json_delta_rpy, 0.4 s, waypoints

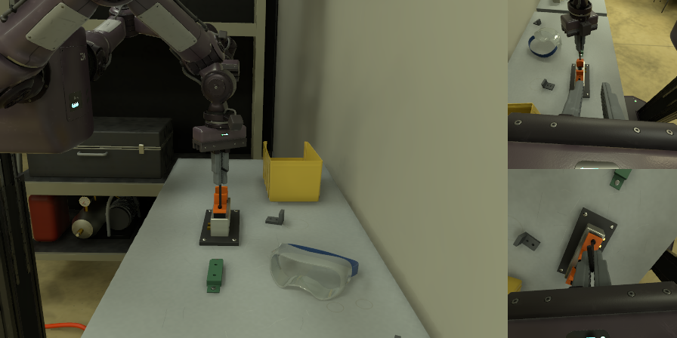R 466 -89 148, 1 -1 -100, -87 -49 0, 4. L 442 206 311, -8 -86 -50, -100 9 0, 24. Base. Camera 505 -1014 460, 4 95 -30, 100 -3 2

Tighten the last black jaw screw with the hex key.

{"right": {"position": {"x": -0.1, "y": -0.8, "z": -1.5}, "rotation": {"roll": 0.0, "pitch": 0.0, "yaw": -7.4}, "grip": 0.00}, "left": {"position": {"x": 0.0, "y": 0.2, "z": -0.1}}}
